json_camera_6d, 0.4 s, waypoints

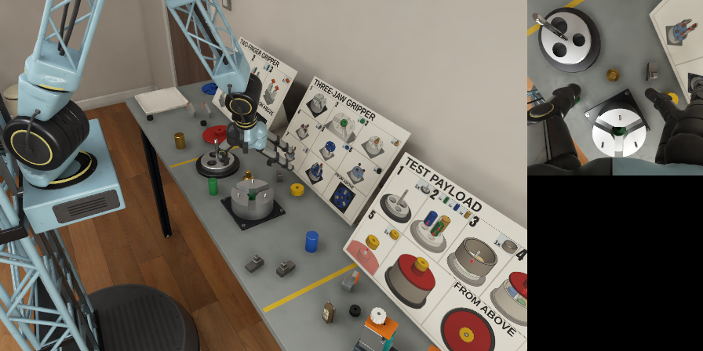R -45 -46 1184, 1 55 83, 100 2 -3, 114, tips 0 -73 176, 30 125 157, 0 64 178, -30 125 157. Camera 784, 0 -79 -61
{"arm": {"position": [-0.045, -0.046, 1.184], "rotation": [0.034, -0.833, 0.552, 0.999, 0.022, -0.029], "gripper": 0.114, "thumb": [0.000, -0.073, 0.176], "index": [0.030, 0.125, 0.157], "middle": [0.000, 0.064, 0.178], "ring": [-0.030, 0.125, 0.157]}}

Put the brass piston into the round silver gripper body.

{"arm": {"position": [-0.048, -0.045, 1.217], "rotation": [0.047, -0.884, 0.465, 0.999, 0.032, -0.040], "gripper": 0.084, "thumb": [0.000, -0.059, 0.176], "index": [0.030, 0.125, 0.156], "middle": [0.000, 0.045, 0.178], "ring": [-0.030, 0.125, 0.157]}}
